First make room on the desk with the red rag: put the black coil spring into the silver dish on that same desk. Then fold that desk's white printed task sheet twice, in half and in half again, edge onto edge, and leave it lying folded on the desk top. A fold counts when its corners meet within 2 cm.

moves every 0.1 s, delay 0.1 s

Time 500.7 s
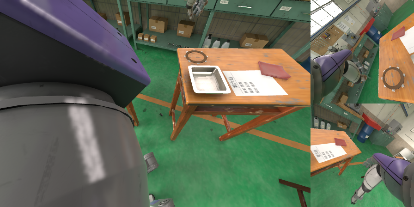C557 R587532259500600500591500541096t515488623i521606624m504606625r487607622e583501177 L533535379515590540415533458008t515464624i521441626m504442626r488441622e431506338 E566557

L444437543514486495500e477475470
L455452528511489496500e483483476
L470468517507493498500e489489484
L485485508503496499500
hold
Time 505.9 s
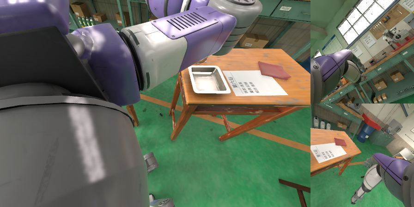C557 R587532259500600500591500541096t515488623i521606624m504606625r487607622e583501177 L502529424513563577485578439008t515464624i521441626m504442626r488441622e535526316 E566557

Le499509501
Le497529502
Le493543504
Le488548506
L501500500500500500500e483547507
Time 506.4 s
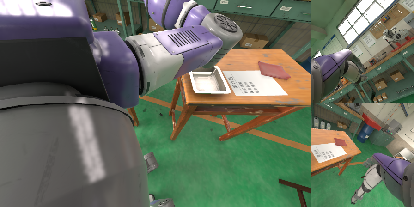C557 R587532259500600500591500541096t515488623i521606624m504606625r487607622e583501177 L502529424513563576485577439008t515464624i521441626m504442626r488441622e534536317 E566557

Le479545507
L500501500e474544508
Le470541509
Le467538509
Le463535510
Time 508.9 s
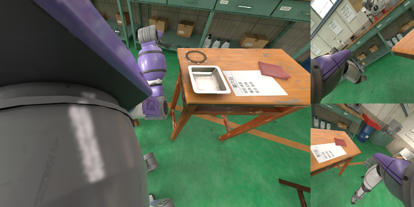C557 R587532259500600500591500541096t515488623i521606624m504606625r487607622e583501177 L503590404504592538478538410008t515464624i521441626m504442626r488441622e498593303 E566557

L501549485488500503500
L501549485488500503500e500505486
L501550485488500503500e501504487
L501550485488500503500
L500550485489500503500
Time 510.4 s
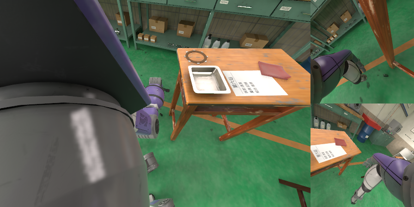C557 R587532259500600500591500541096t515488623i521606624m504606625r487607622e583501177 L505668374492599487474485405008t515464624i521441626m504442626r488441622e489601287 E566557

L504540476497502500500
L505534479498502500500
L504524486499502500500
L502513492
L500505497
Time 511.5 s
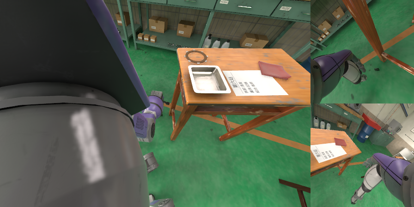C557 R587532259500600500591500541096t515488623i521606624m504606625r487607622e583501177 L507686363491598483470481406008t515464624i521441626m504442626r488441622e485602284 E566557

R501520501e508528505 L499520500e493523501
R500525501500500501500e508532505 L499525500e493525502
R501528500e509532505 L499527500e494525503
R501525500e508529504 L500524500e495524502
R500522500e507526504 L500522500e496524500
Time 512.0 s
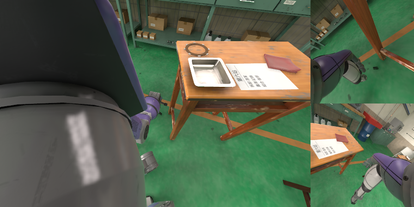C557 R584533258499600500591501541096t515488623i521606624m504606625r487607622e584505178 L503687361491598483470481406008t515464624i521441626m504442626r488441622e478602284 E566557

R500520500e507525505 L500521500e497524500
R500521500e507525505 L500521500e497525499
R500520500e507524505 L500519500500500500500e497524500
R500520500e506524505 L500520500e497524500
R500519501e506523505 L500520500e497524500
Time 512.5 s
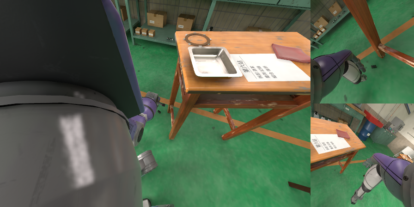C557 R581532256499600500591501541096t515488623i521606624m504606625r487607622e584506178 L499686360491598483470481406008t515464624i521441626m504442626r488441622e473602282 E566557

R500519500e506523505 L501520500e498523500
R499520500e506523505 L500519500e497523500
R500520500e506523505 L501519501e497523500
R500518500e506522505 L501519500e497522500
R500520499e506523505 L501520500e497522501
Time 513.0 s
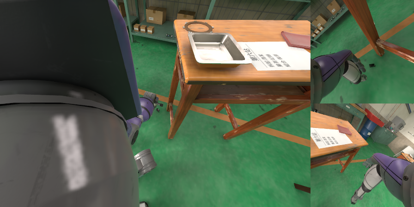C557 R577530255499600500591501541096t515488623i521606624m504606625r487607622e584506179 L496684358491598483470481406008t515464624i521441626m504442626r488441622e468602280 E566557

R499520500e506522505 L500520500e497521501
R499518500e505521505 L500519500e497519501
R499518500500500499500e505520504 L501519500e497518502
R500519499e505521504 L501519501e496517503
R499517499e504519503 L500517501e496516503
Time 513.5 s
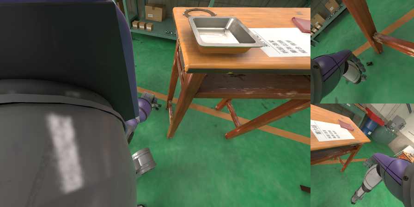C557 R574529253500600500591500541096t515488623i521606624m504606625r487607622e584507180 L494683357491598483470481406008t515464624i521441626m504442626r488441622e463602279 E566557

R499514500e503516503 L500514500500500499500e495514502
R499508500e502511503 L500509500e495508502
R500504500 Le496502502
hold
hold
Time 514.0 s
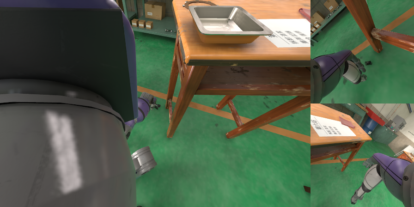C557 R572529252500600500591500541096t515488623i521606624m504606625r487607622e584509181 L493684357492598483470481406008t515464624i521441626m504442626r488441622e460602280 E566557

hold
L500500500
Lt511496500i501488502m500496501
Lt535482492i503459499m499474506r499488503
Lt547465478i504440489m499444502r497459502
Lt537452464i504435473m500423483r496431487
Lt507449457i503459476m501435472r496434475
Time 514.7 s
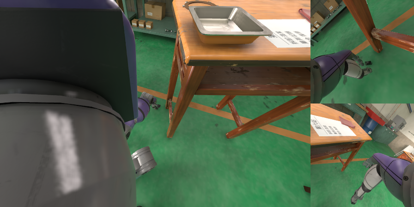C557 R572530252500600500591500541096t515488623i521606624m504606625r487607622e584509181 L493684357492598483470481406025t550448617i524402625m503413632r486424625e460602280 E566557

Lt490464469r498458475
Lt489482485i501491491m501487488
Lt494494496i500495495m501496495r500494494
Lt505504504
Lt512509505
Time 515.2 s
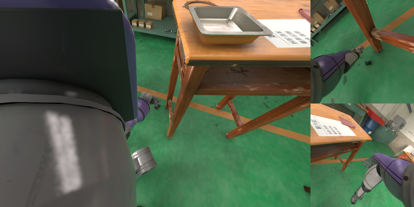C557 R573530252500600500591500541096t515488623i521606624m504606625r487607622e584509181 L493684357492598483470481406028t557396574i527358598m504348604r482357599e460602280 E566557

Lt510507503m500499499
Lt507507504
Lt507507504
Lt509508502
Lt510509501
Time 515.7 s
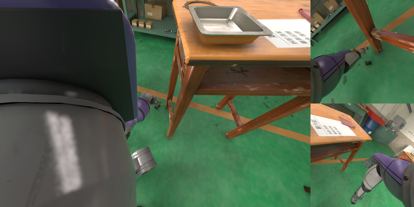C557 R573530252500600500591500541096t515488623i521606624m504606625r487607622e584509181 L493684357492598483470481406040t569407581i527357597m505346602r482356598e460602280 E566557

Lt510512504
Lt508514507
Lt507516507
Lt506513506
Lt506514505
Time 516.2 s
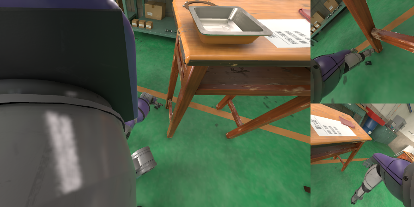C557 R573530252500600500591500541096t515488623i521606624m504606625r487607622e584509181 L493684357492598483470481406058t583425588i527357597m505346602r482356598e460602280 E566557

Lt506517504
L500501500t504515505
L502508498499500501500t501509504e499499507
L504517497497500501500t500506503e499498514
L505524496495500501500t500510504e501497521
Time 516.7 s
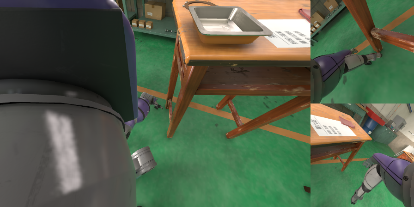C557 R573530252500600500591500541096t515488623i521606624m504606625r487607622e584509181 L493685356491598482470481407080t590447595i527357597m505346602r482356598e460602281 E566557

L506528495494499501500t500513504e507497523
L506529494494499502500t501514503e514496522
L506525495495500502500t501514503
L504519497497500501500t502515500
L503514498498500500500t501514501
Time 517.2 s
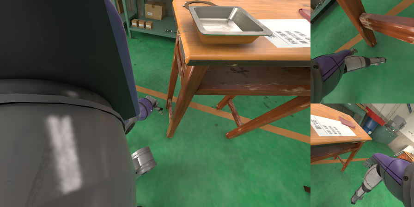C557 R572530252500600500591500541096t515488623i521606624m504606625r487607622e584509181 L496698353488596473471471409096t591465600i527357597m505346602r482356598e465600292 E566557

L502508498499500500500t498511502
Lt499508502
Lt498511501
Lt499514500
Lt496517501
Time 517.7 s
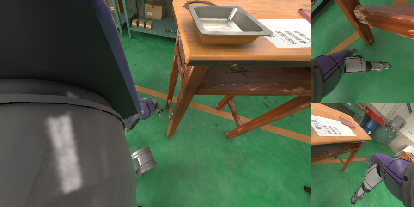C557 R573530252500600500591500541096t515488623i521606624m504606625r487607622e584509181 L497702353488595471472469409096t590482603i527357597m505346602r482356598e469599296 E566557

L499501499499500500500t496517500
L499503497498500501500t495515500
L499505497t495512500
L499506498t496507501
L499506500500501500500t496504502
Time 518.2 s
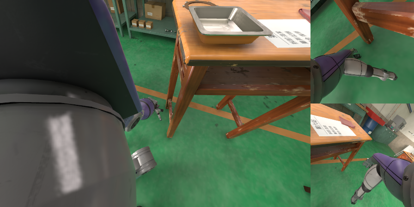C557 R573530252500600500591500541096t515488623i521606624m504606625r487607622e584509181 L496703352487594469472467410096t584506603i527357597m505346602r482356598e469599296 E566557

L500505501t495502503
L500505500t493502504
L500506499t492502505
L500505500t490502506
L500504501t489501505
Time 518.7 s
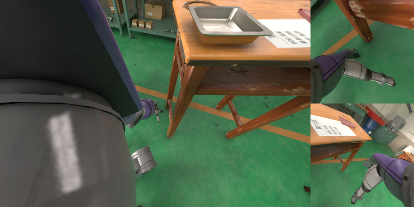C557 R572530252500600500591500541096t515488623i521606624m504606625r487607622e584509181 L496706351487594469471467410096t574511608i527357597m505346602r482356598e472598300 E566557

L500503500t491501504
L500503500t491501504
L500503499t487501505
Lt487501505
L500502499t489501504
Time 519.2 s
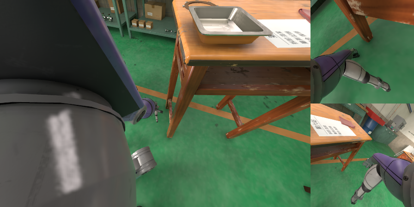C557 R573530252500600500591500541096t515488623i521606624m504606625r487607622e584509181 L496708352487595470471467410096t558513616i527357597m505345600r482356598e475596303 E566557

L500500500t488500503
Lt490500502
Lt491500502
Lt487500502
Lt486499502
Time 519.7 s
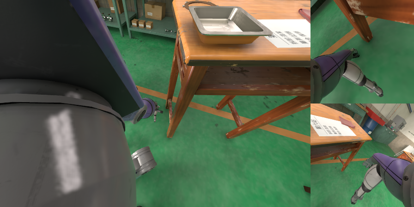C557 R573530252500600500591500541096t515488623i521606624m504606625r487607622e584509181 L496708352487594470471467410096t540514621i527357597m505345600r482356598e475596303 E566557

Lt489499501
L498500497t490499501
L495500493
L492500489
L491500488t498500500
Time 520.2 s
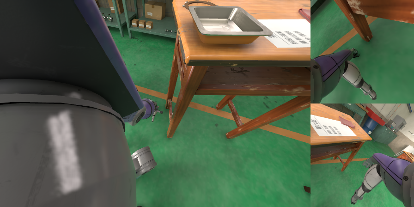C557 R573530252500600500591500541096t515488623i521606624m504606625r487607622e584509181 L495708351487595470471467410096t522513623i527357597m505345599r482356598e473597301 E566557

L491501488
L491502488
L492500489
L494494490
L496487493
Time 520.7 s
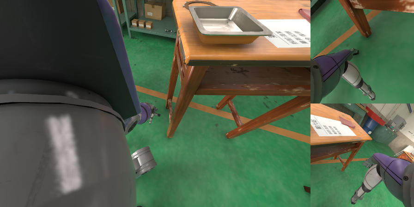C557 R573530252500600500591500541096t515488623i521606624m504606625r487607622e584509181 L491708345487595470471468410096t520513623i527357597m504345600r482356598e466600292 E566557

L498484497
L499487499
L500494500
hold
hold
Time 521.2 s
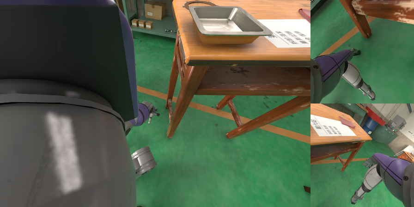C557 R573530252500600500591500541096t515488623i521606624m504606625r487607622e584509181 L490702343487594470471467410096t520513623i527357597m504346602r482356598e460601286 E566557

L504501504499499500500
L507502508
L510503511499499500500
L511505511
L510508509499500500500
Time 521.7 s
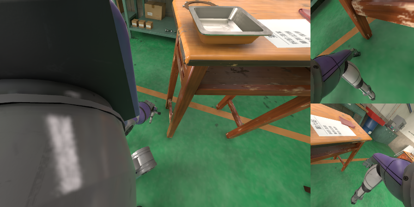C557 R572530252500600500591500541096t515488623i521606624m504606625r487607622e584509181 L492703346487594468472466410096t520513623i527357597m504346602r482356598e463601290 E566557

L505511505
L502510502
L500508499
L495505495
L490502490
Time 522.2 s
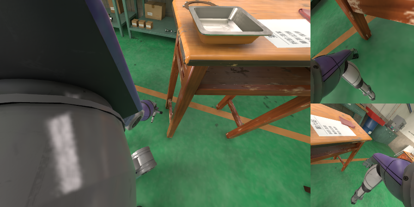C557 R573530252500600500591500541096t515488623i521606624m504606625r487607622e584509181 L495707348487594467472465411096t520513623i527357597m504346602r482356598e471599298 E566557

L489500488
L490499489
L490500489
L490501489
L490502489
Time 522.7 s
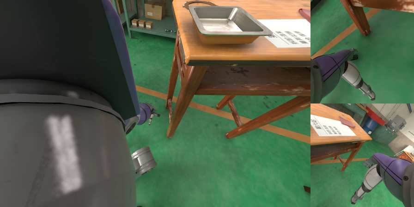C557 R573530252500600500591500541096t515488623i521606624m504606625r487607622e584509181 L490708343487594467472465410096t520513623i527357597m504346602r482356598e464601291 E566557

L491502489
L491496490
L493487493
L498481498
L502479503
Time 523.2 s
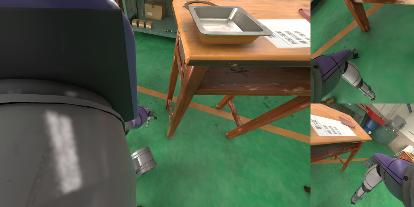C557 R573530252500600500591500541096t515488623i521606624m504606625r487607622e584509181 L485706338487594467472465410096t520513623i527357597m505346601r482355598e458602284 E566557

L503486503
hold
hold
hold
hold
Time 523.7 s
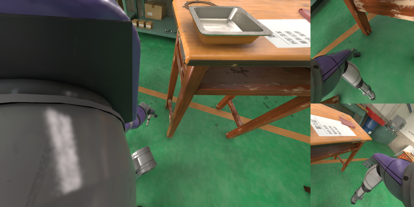C557 R572530252500600500591500541096t515488623i521606624m504606625r487607622e584509181 L486700339487594467472465411096t520513623i527357597m505346602r482355598e455602281 E566557

hold
hold
hold
hold
hold
